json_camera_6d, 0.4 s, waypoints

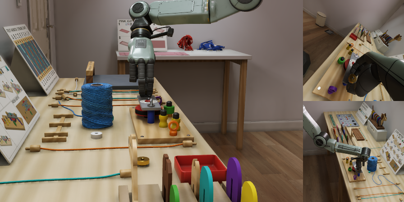R -16 -36 1264, 0 98 21, -2 21 -98, 36, tips 20 29 149, 30 84 150, 8 84 150, -13 49 80. Camera 318, 1 -98 -21
{"arm": {"position": [-0.016, -0.036, 1.264], "rotation": [1.000, 0.006, -0.021, -0.022, 0.212, -0.977], "gripper": 0.036, "thumb": [0.020, 0.029, 0.149], "index": [0.030, 0.084, 0.150], "middle": [0.008, 0.084, 0.150], "ring": [-0.013, 0.049, 0.080]}}

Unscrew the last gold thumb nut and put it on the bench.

{"arm": {"position": [-0.017, -0.035, 1.263], "rotation": [0.795, 0.134, -0.592, -0.607, 0.166, -0.777], "gripper": 0.036, "thumb": [0.019, 0.028, 0.149], "index": [0.030, 0.084, 0.150], "middle": [0.008, 0.084, 0.150], "ring": [-0.013, 0.049, 0.080]}}
